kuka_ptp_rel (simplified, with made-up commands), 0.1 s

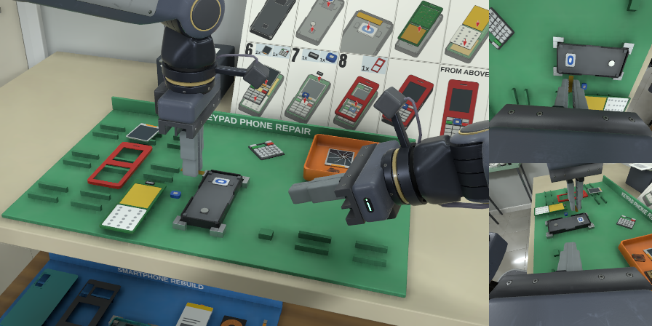R joints 3 53 30 80 25 55 80, 493 107 60, -21 86 -45, 97 24 0, 0. L joints 15 23 19 92 -29 69 -53, 473 275 43, 0 0 -100, -92 -40 0, 7. Torso joints 405. Camera -16 -212 468, 66 53 -52, 64 -77 2

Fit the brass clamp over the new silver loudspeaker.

R: GRIP(0.9)
L: PTP_REL {A1 -0.78, A2 0.49, A3 0.13, A4 -0.74, A5 -0.08, A6 0.56, A7 0.70}
L: GRIP(6.2)
